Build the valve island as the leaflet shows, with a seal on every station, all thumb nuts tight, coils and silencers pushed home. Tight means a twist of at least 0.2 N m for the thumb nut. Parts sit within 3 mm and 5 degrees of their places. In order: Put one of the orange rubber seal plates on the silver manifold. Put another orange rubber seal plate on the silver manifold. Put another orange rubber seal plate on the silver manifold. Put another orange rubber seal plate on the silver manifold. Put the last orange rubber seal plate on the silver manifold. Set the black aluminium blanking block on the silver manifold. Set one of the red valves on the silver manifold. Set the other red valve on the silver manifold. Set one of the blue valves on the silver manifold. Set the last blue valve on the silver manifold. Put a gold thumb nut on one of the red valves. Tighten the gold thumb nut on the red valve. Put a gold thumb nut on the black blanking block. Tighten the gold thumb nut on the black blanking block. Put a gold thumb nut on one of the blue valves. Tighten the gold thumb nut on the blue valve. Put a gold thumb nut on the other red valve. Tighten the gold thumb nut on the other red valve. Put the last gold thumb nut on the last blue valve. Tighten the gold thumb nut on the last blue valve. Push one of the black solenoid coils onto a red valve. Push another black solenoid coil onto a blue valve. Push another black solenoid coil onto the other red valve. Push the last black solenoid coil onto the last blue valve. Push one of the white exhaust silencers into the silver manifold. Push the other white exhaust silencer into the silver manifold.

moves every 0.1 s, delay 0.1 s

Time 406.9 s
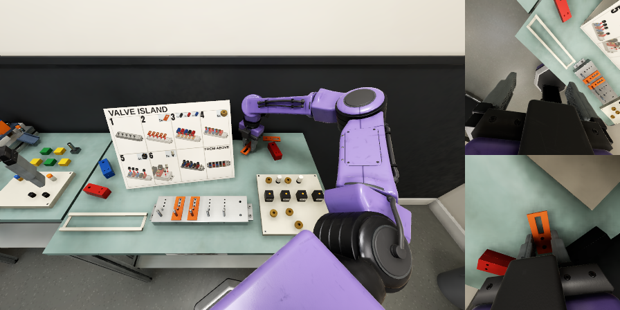C549 R515645392499600500423499563032e570559336 L384579295499600500583500555094e422506223 E466549

R500481499
R501481499
R500482499
R500484499
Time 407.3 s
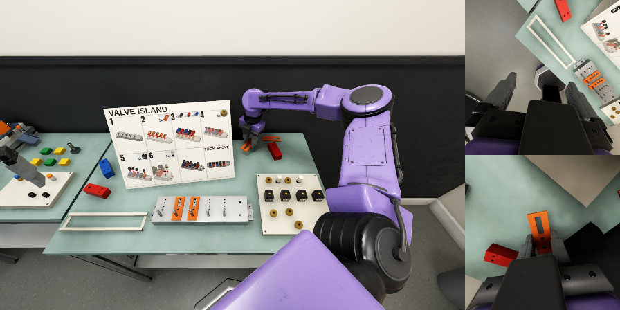C549 R515639392499600500423499563032e572556335 L384579295499600500583500555094e422506223 E466549

R500489500
hold
hold
hold
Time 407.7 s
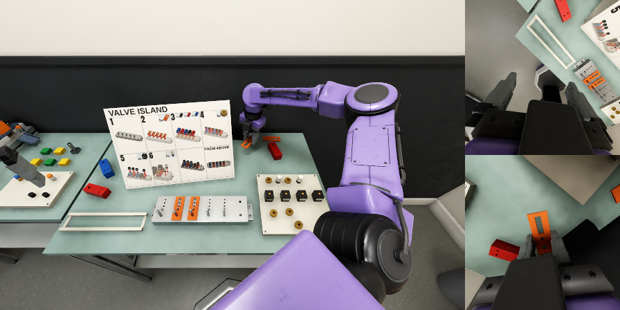C549 R515635392499600500423499563032e572556335 L384579295499600500583500555094e422506223 E466549

hold
hold
R502496496500503500500
R504492493500507500500
R506486487500513500500
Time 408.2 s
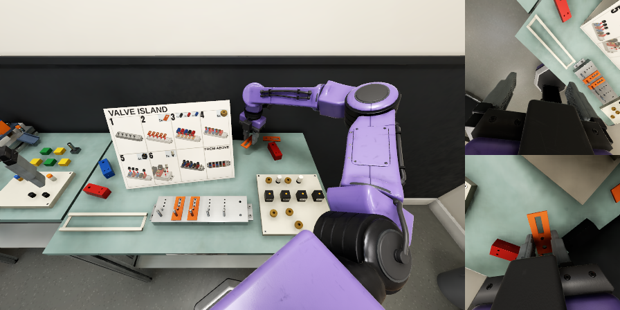C549 R516635391499600500424500565032e572555334 L384579295499600500583500555094e423506223 E466549

R507484482500517500500e519498490
R506486478500520500500
R504489477500521500500
R502493476499521500500
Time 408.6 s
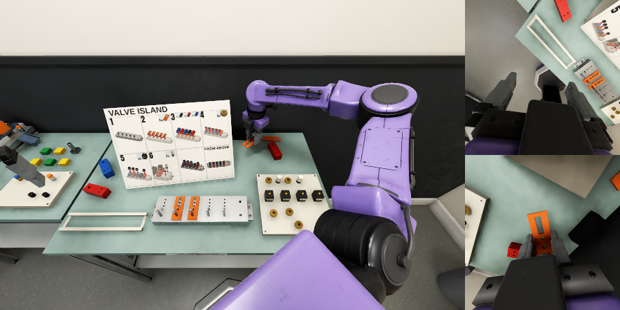C549 R517630385499600501439499579032e579554331 L384578295499600500583500555094e422506223 E466549

R500495476499521500500
R498495475499521500500
R498495475499521500500
R498495474500522500500
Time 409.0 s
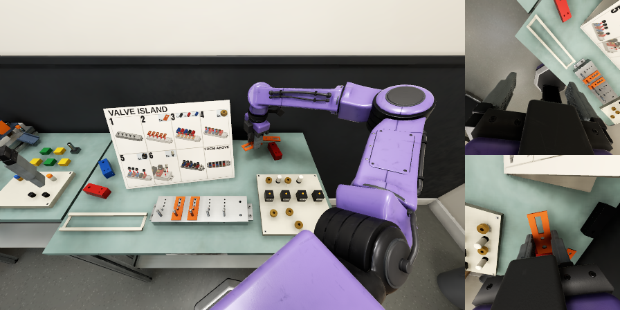C549 R517628378499600500460499592032e584554328 L384579295499600500583500555094e422506223 E466549

R498495474500522500500
R497496474500522500500
R497496474499521500500e509502494
R497497474499521500500
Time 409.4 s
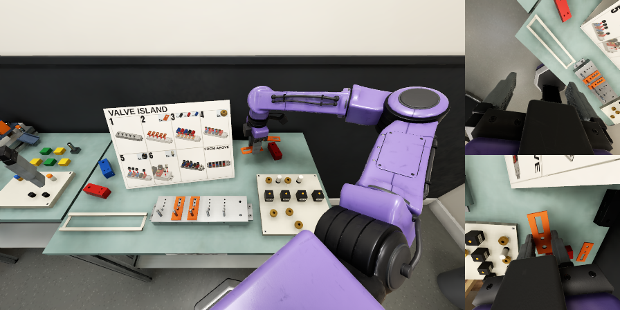C549 R516626370499600501483499599032e587553325 L384579295499600500583500555094e422506223 E466549

R498497474499521500500
R498498474500521500500
R498498474500522500500
R497499474499522500500
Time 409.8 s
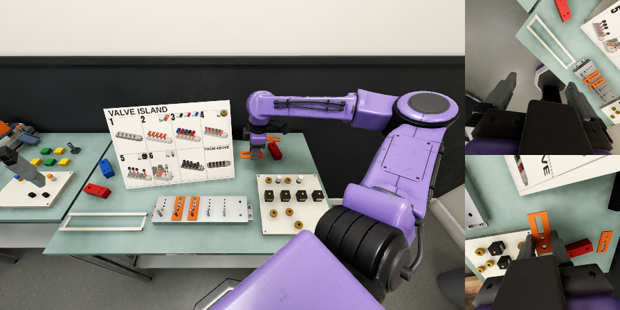C549 R516626362499600501507499600032e590555323 L384579295499600500583500555094e422506223 E466549

R495499475499521500500
R493499474499521500500
R490499474500521499500e498493499
R487500473500522500500
